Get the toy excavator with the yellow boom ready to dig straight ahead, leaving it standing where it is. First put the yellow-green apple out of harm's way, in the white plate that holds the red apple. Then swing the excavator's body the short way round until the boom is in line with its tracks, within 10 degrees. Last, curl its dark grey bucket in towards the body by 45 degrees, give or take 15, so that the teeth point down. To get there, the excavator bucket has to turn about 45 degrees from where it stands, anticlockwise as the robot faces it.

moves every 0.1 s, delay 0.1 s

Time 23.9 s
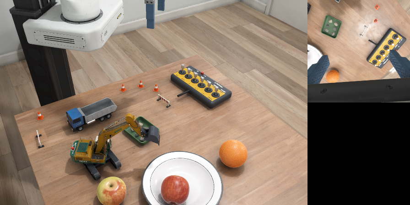C541 R504600462501600500526500597110e448495521

hold
R496504490501499500500
R489511475501497500500
R483516461502495500500
R481518455502494499500
R480517452502494499500
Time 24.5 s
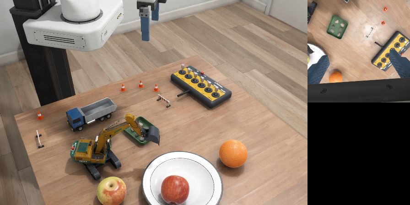C541 R498606448501600503520497598110e452498510

R479516450502494499500
R479516450501494500500
R479516452501494500500
R479516452500495499500
R479517451500495499500
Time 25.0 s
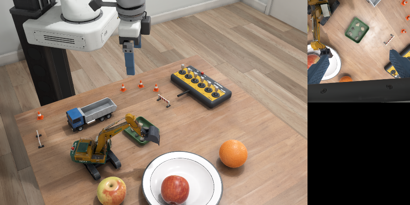C541 R487615422502600507509493599110e453507490

R479518451500494499500
R481520452500494499500
R482522453500494499500
R482524454500494499500
R484528455499494499500
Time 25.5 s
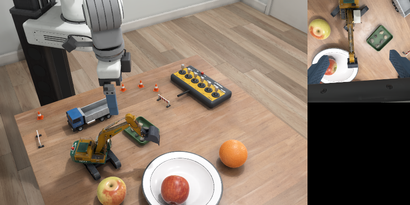C541 R477624399503600508499492600110e452518474

R487531456499495499500
R492536459499494498500
R495540462499494498500
R498543467499494499500
R500546471498495499500
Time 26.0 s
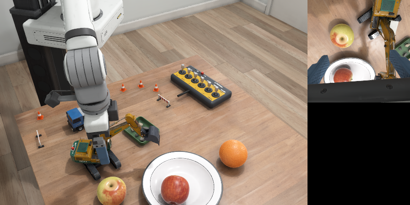C541 R472646375505599509486492599110e451546452

R502546477498495498500
R504543483498495498500
R505530489
R503513496499499500500
hold
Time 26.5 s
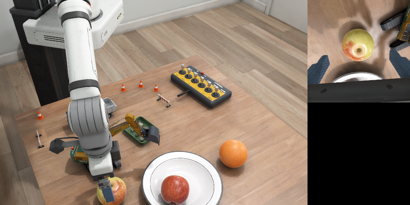C541 R473664367507600507480494598110e452563445

hold
R501502500499500500488
R502517500
R503531501500500500500
R502537502
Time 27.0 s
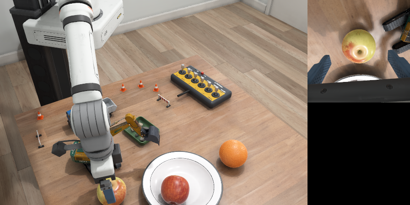C541 R473670368507600506480495598098e452567444

R501533502
R500524502
R500516501
R500508500
hold
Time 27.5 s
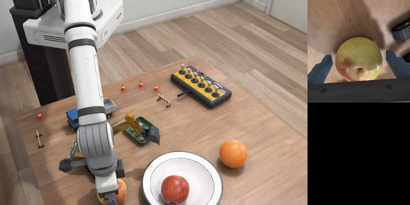C541 R474682368507600507480495598098e453574442

hold
R499499501500500500471
hold
R500500500
hold
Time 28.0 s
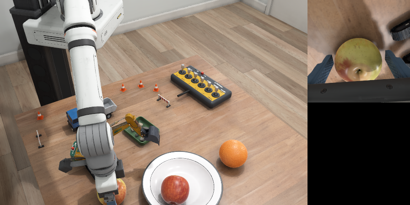C541 R474682368507600506480495598086e453574442

hold
hold
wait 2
R510485500500497500500
R520471501501494500490
R531464504501492500500
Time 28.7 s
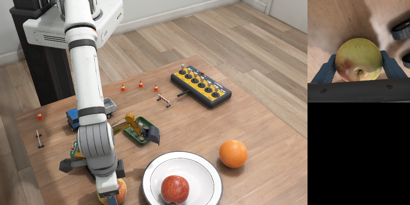C541 R476678368507600507477495597076e455572443

R536467508501491499500
R540470510501491499500
R541474511501490500500
R543479511501490500500
R545484512500490500500
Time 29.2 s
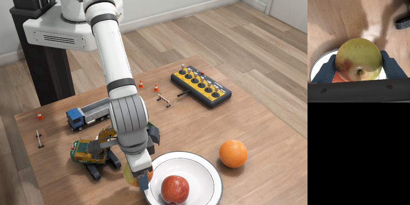C541 R497662373505599509461493592075e466566448

R546491513500490500500
R547498514500490500500
R545510513500491500500
R541519512500491500500
R531526510500491500500
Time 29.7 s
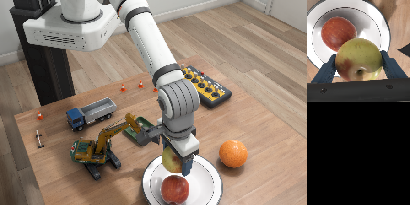C541 R519661379503599510446493584075e477571451

R521526508500492500500
R510517505
hold
hold
hold
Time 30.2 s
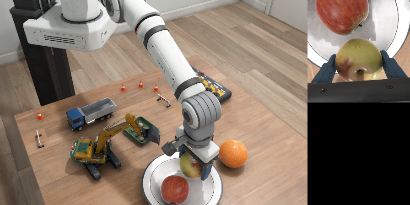C541 R529671382502599511438493578075e483583452

R500499500
hold
R500505500
R499517499
R499523498
R499518497
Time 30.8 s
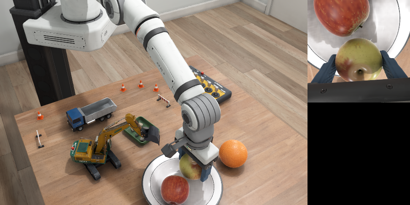C541 R529676382502599511438493578075e483589452

R499509498499500500514
R499503500499500500511
R500500500
hold
hold
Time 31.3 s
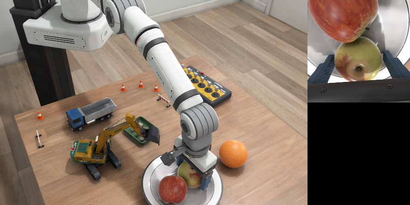C541 R528680381502599510438493578086e483592452

hold
hold
hold
R497483501500503498500
R493467502501507496468
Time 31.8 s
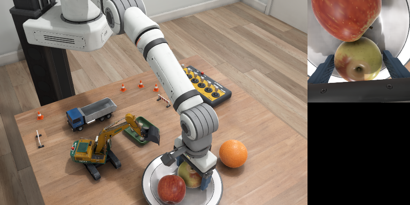C541 R528678382503599510439494579086e482588452

R489456503500512494500
R488458505501515493500
R487457507501517492500
R485459509501518492500
R481461510501518492500
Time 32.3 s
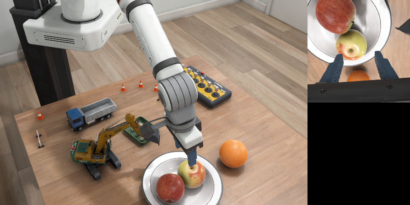C541 R522655385519598508463500593054e473556455

R476465512502518493500
R470471516502518494500
R467478520501518494500
R467489522501518494500
R470498521501516495500
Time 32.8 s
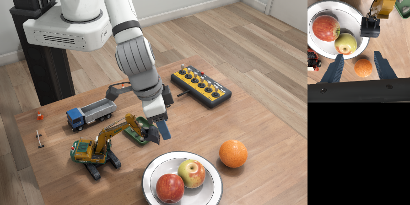C541 R506642394533595500496501600054e460532464

R481502513501509497500
R493501505501503500500
hold
hold
R502511498500500498500
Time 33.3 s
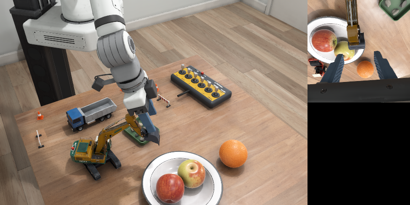C541 R501642397534594499505500600054e457528466

R504523497500500497487
R505526497500500498500
R504520497500501498500
R501511489499508498500
R497504477499516498500
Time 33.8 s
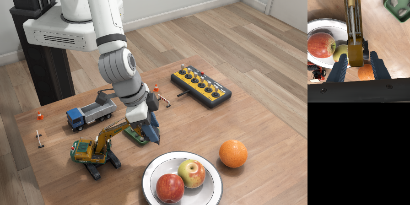C541 R503653394538592497510500600041e458535461

R495501472500519498500
R493500472500520499500
R491500473499520499500
R489501474499520499500
R487500474499520498500
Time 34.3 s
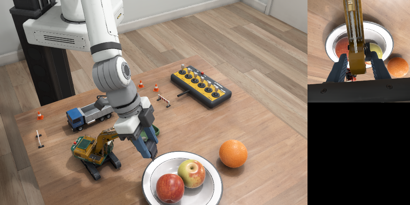C541 R499653380537591482544500590041e457539457

R485499475499520498500
R483499477499520499500
R481499478498519499500
R480500479498519499500
R480500481499519499500
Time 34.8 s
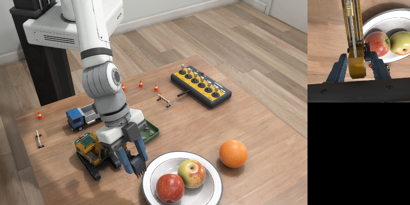C541 R489653367530590468573500568041e454541455

R487500489499512500500
hold
hold
R500499500500500500486
hold
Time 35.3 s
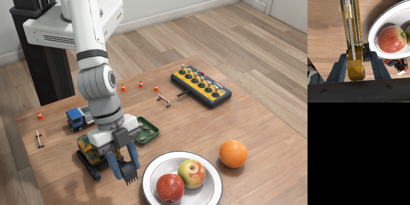C541 R486653364527590464580500560041e453541455

R500500500
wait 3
R500500500500500500492
hold
hold
R501502500506500504500
R501504500512500508500
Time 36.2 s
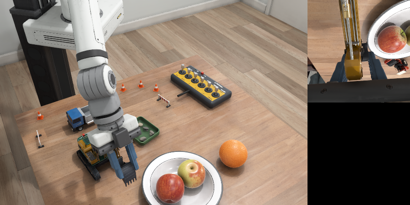C541 R486653364526590465580500560033e454542454

R501505499514500510500
R501505499514500510500
R500505500514500510500
R500504500514500510500
R500504500514500510500
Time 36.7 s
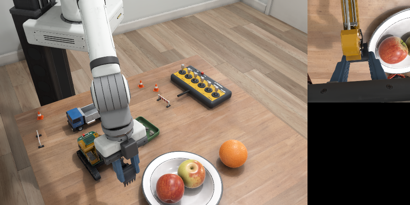C541 R486656364508599489580500560033e459556449

R500504500514500510500
R500505501513500509500
R499504500511499508500
R499503501509500506519
R499502502505500503500
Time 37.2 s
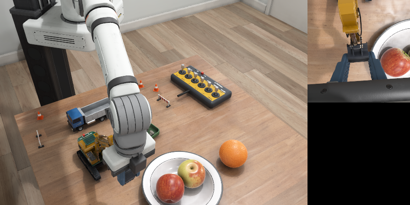C541 R486658364491599512581500559033e463585443

hold
R500499501
hold
hold
hold
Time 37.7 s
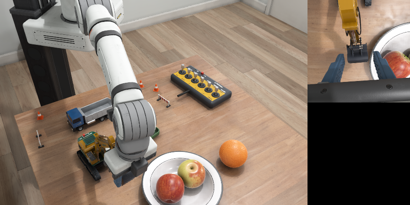C541 R486658364489598515581500559052e463588443

hold
hold
R500486499497500498500
R500472499494500495500
R499459501491500493540
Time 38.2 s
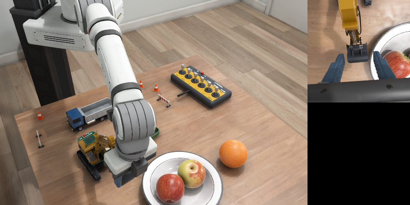C541 R486655364492599512581500559052e462575444

R499456503490500493540
R499454503489500493540
R498457503490500493540
R498469502493500494540
R499486501497500497534
